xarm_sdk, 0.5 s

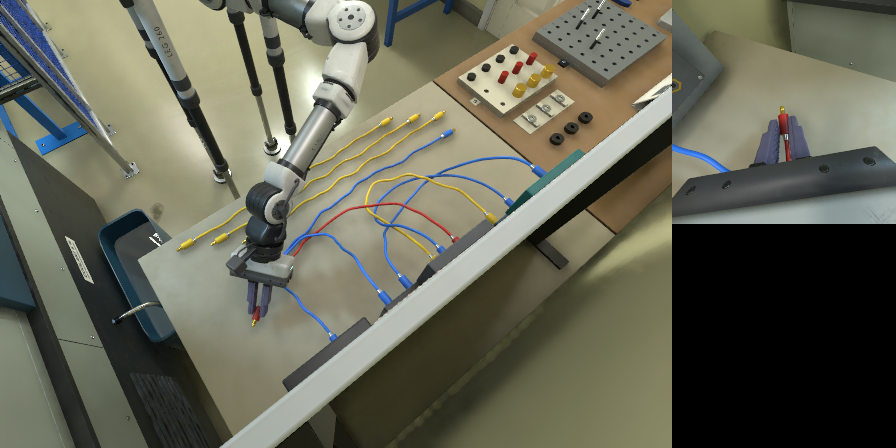R 847 -301 48, 46 -53 -71, -75 -66 0, 14. Base. Camera 1066 -259 769, -35 24 -90, 58 82 -1
arm.set_servo_cartesian([846.8, -301.3, 47.5, 179.6, -45.0, -48.5])
arm.set_gripper_position(106)
base.move(0.0, 0.0, 0.0)

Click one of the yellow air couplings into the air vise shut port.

arm.set_servo_cartesian([917.2, -377.2, 42.7, 180.2, -45.2, -43.5])
arm.set_gripper_position(4)
base.move(0.2, 0.0, 0.0)
